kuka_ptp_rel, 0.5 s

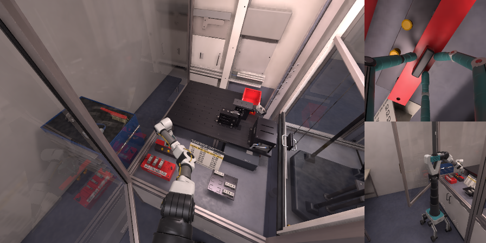R joints -3 51 30 58 44 -88 61, 237 -822 95, -1 0 -100, -23 -97 0, 36, tips 0 -24 199, 21 13 199, -21 12 199. Torso joints 491. Base. Head -80 49. Camera -13 -91 1293, 11 -64 -76, -99 -17 0

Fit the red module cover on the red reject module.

GRIP(13.9)
SET_thumb({thumb_x 0.0, thumb_y 8.1, thumb_z -0.6})
SET_index({index_x -7.4, index_y -5.3, index_z -1.3})
SET_middle({middle_x 9.1, middle_y -5.3, middle_z -1.4})
